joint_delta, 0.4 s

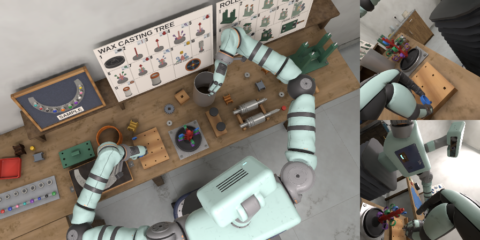R joints 96 56 -73 69 -60 118 32, 500 -123 234, -14 48 -87, -75 52 41, 18, tips 13 19 104, 13 61 106, 5 37 62. L joints 38 69 -30 116 123 -82 -24, 415 216 40, 0 0 -100, -1 100 0, 9, tips 13 -23 105, 13 -54 106, 5 -36 62. Torso joints 197. Base. Camera 139 158 1337, 26 -11 -96, -40 -92 0

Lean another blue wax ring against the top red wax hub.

R500500500500500501499501t500500500i500500500m500500499 L586504478522556411533491t501495499i501505499m500500498 B500500500
